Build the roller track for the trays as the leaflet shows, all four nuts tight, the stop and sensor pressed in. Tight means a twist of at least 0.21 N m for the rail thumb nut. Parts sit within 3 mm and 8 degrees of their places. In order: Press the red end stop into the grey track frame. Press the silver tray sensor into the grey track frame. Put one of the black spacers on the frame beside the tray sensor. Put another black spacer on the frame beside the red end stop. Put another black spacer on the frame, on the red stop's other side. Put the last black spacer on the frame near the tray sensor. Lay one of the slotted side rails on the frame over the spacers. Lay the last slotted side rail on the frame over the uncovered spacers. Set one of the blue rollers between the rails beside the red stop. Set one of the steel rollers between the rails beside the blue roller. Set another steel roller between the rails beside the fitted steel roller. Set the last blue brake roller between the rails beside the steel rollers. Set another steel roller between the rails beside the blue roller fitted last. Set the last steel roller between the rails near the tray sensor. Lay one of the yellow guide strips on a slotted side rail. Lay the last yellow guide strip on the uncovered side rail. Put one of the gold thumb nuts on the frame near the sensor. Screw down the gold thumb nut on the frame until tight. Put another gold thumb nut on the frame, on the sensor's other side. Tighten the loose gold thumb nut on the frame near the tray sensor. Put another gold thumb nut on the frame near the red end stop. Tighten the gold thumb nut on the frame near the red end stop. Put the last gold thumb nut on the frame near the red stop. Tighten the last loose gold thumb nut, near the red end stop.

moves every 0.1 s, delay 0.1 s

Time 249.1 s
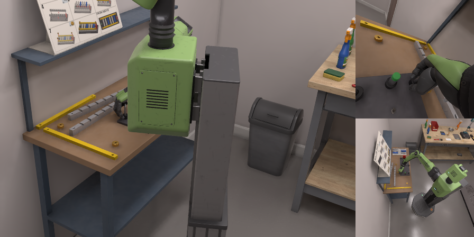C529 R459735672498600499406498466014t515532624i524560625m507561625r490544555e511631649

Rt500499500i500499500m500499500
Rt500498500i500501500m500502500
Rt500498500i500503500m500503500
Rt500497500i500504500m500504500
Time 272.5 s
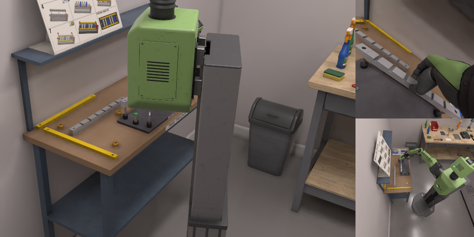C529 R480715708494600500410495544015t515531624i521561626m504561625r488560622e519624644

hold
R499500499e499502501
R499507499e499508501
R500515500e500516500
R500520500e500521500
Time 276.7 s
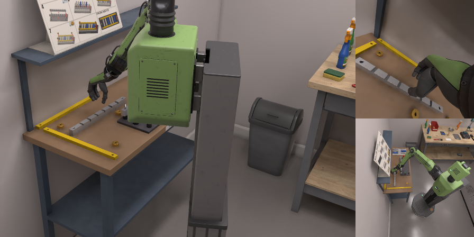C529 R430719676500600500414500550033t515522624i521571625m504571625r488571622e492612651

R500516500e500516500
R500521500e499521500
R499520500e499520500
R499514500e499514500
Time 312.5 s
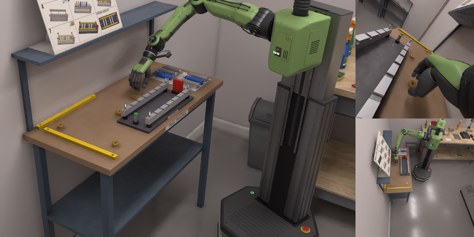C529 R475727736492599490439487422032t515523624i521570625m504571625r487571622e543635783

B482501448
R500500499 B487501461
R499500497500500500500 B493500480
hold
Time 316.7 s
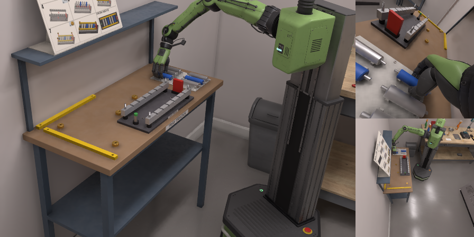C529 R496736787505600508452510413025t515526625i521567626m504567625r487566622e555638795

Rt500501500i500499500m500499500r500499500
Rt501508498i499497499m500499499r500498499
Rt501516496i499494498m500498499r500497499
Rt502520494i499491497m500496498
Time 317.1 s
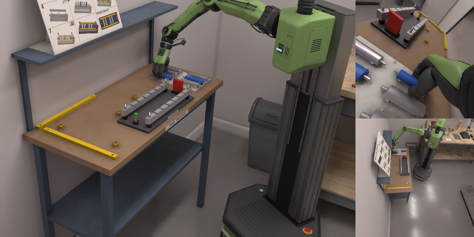C529 R496736787505600508452510413023t515527624i521566625m504566625r487564622e555638795

Rt501518495
Ri500490497m500495498r501496499
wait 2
R500492501495500500500
R500484500490499502500
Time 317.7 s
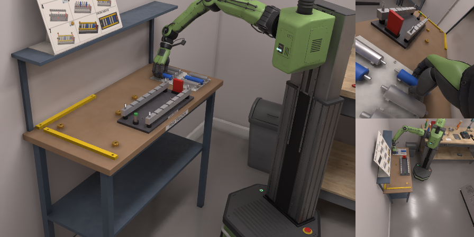C529 R496736787505600508452509413022t515527624i521565625m504565625r487564622e556638796

R499482491487499504500
R498485479486499506500
R499493465486501508500
R500500457487502508500
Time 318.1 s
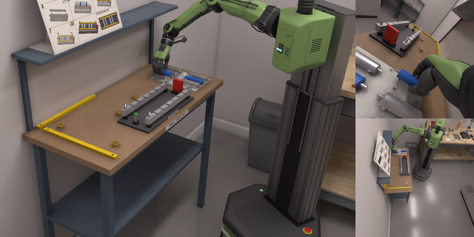C529 R495729781497599489453489412022t516527624i521565625m504565625r488564622e562641801

R502502461490502507500
R503501471493502506500
R502499484
R501499495498500501500
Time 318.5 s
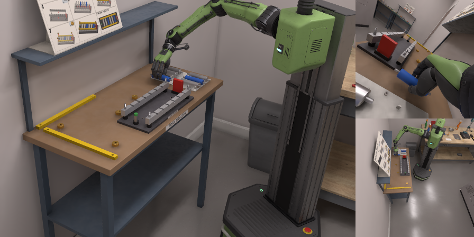C529 R495730766487596477452474416022t516527624i521565625m504565625r488564622e566645804

hold
R500500500
hold
R501495500e500495500
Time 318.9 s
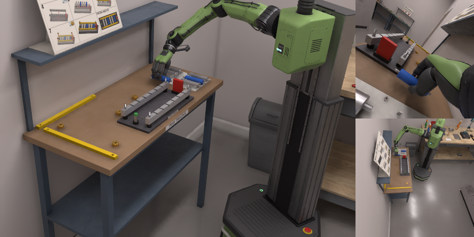C529 R495730765487596476453472416022t516527624i521565625m504565625r488564622e566646804

R500488500e500489500
R500485500e500485500
R501489499e500489500
Rt499517495m500496499
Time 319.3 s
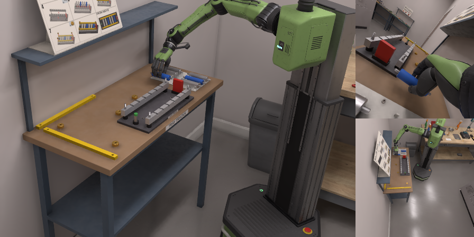C529 R494725765487596476453472416022t516527624i521565625m504565625r488564622e566641804

hold
hold
hold
R500499500
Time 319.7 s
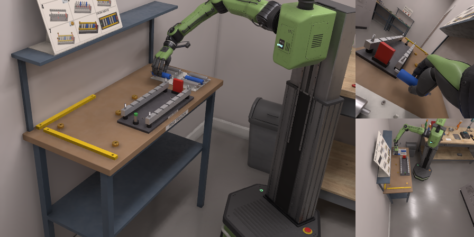C529 R495725765487596476453473416022t515527624i521565625m504565625r488564622e566641804

R496495497501501501500
R488488490504501501500
R483479481504500501500
R484471472502498499500
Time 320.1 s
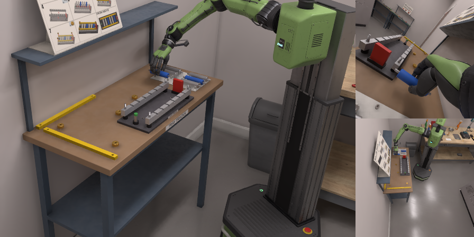C529 R490720762486597480452475416022t515527624i521565625m504565625r488564622e563636802

R491470465501496497500
R502476459500495495500
R512486456501496495500
R520497455503498495500
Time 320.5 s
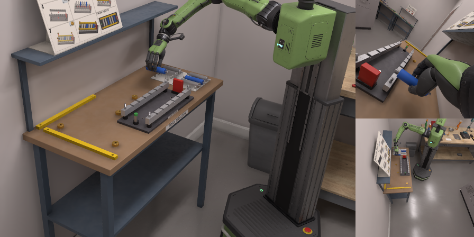C529 R490711745493598481456479413022t515527624i521565625m504565625r488564622e556626795

R527507458505500496500
R532514463506501498500
R532516470506501499500
R529516479506501499500
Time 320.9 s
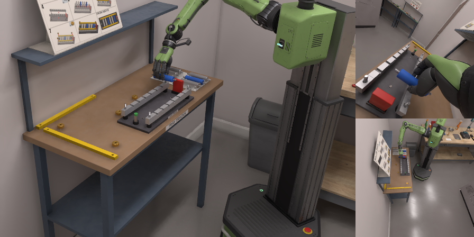C529 R502716729497599489455489412022t515527624i521565625m504565625r488564622e552620790

R522514487507501499500
R512509494506501499500
R505506497505501499500
R502504499504501499500
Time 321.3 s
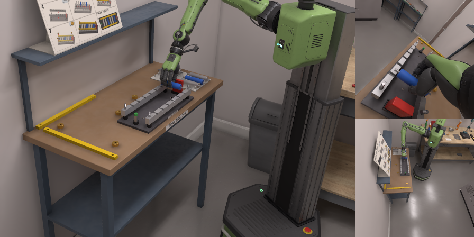C529 R508720725499600498453498412022t515527624i521565625m504565625r488564622e548617784

hold
R500500500501500500500
hold
hold
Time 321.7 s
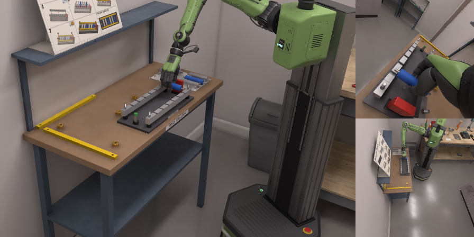C529 R508721725499600500453500412022t515527624i521565625m504565625r488564622e547616783

hold
hold
R501500500500499501500
R501500500501498501500
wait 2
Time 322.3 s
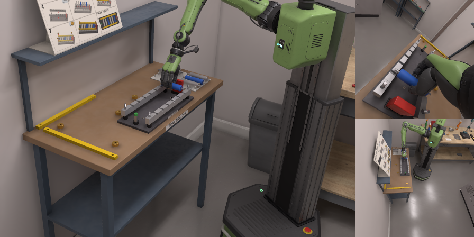C529 R508721725499600501454500411022t515527624i521565625m504565625r488564622e547616782

hold
R501504500e500505500
R501511500e500512500
R500516500e500517500
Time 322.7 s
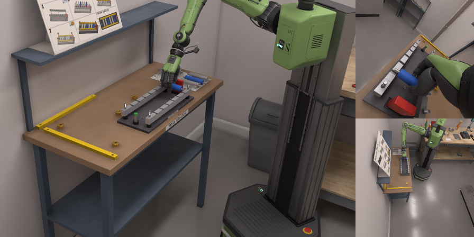C529 R508723726499600501454500411022t515527624i521565625m504565625r488564622e547618783

R499514499e500515500
R500507499e500508500
hold
Rt498517496r500496498
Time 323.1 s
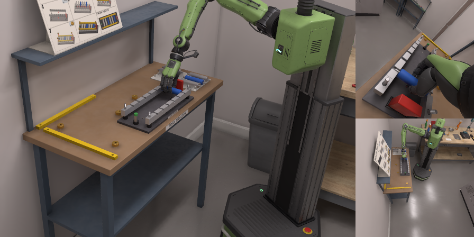C529 R508727725499600501454500411022t515527624i521565625m504565625r488564622e547622782

hold
R500500500
Rt499513496i500493498m500497499r500497499
Rt500504499i500498500m500499500r500499500
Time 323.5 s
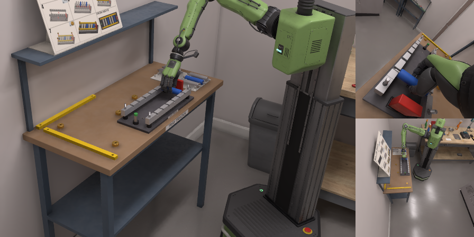C529 R508727725499600501454500411023t515527625i521565625m504565625r487564622e547622782

Rt500499500i500501500m500501500r500501500
Rt500498500i500502500m500502500r500502500
Rt500497500i500503500m500503500r500503500
Rt500497500i500504500m500504500r500504500
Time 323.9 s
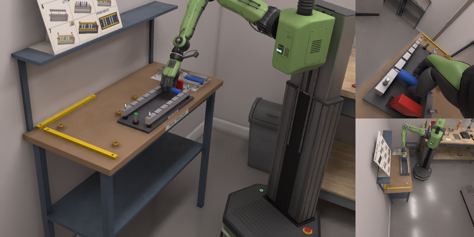C529 R508727725499600501454500411028t515525625i521568625m504567625r487566622e547622782

Rt500497500i500503500r500505500
Rt500499500
R500499500499499500500
R500495500497496498500
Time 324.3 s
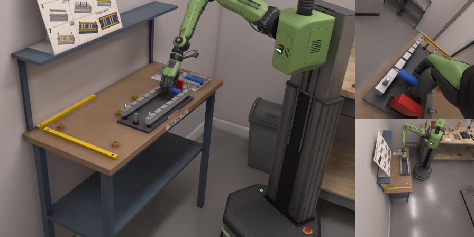C529 R508727725499600501455500411033t515522625i521571625m504570625r487571622e547622783

R498490501495492497500
R493482501494489496500
R486475504494487497500
R474473510496491502500
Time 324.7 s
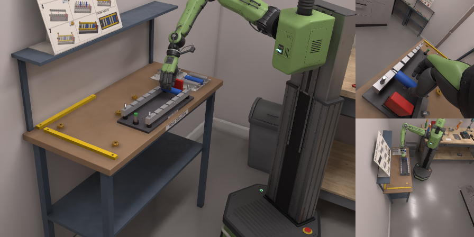C529 R505720726503600493468494405033t515523625i521571625m504570625r487571622e548621784

R466477518497496507500
R466490529500498507500
R472504539503499505500
R482517543506499502500
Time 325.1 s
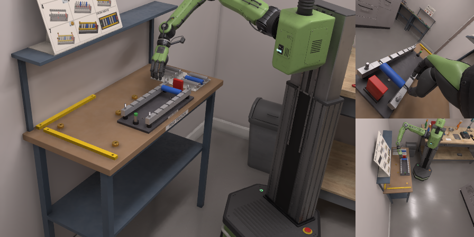C529 R492715739495600493473492404033t515523625i521571625m504570625r487571622e549623786

R491524544507499500500
R500525544505499499500
R505523543503499497500
R508518537502500497500
